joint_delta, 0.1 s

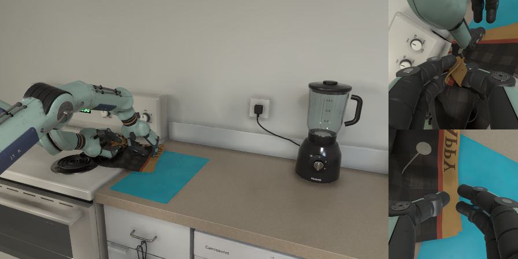R joints -7 62 -7 47 -44 54 77, 905 -233 63, 48 -12 -87, 19 -95 24, 10, tips 0 -17 176, 15 16 178, -15 16 178. L joints -6 66 34 87 50 -61 -12, 836 -123 104, 92 -18 -34, -38 -58 -72, 0, tips 0 10 176, 15 -4 177, -15 -6 178. Torso joints 486. Camera -138 -862 569, 88 35 -32, 38 -93 1

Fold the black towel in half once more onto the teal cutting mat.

R506504498524500469522498t500499500i500500501m500499500 L500500500500500499500500t500477487i500514492m500520490
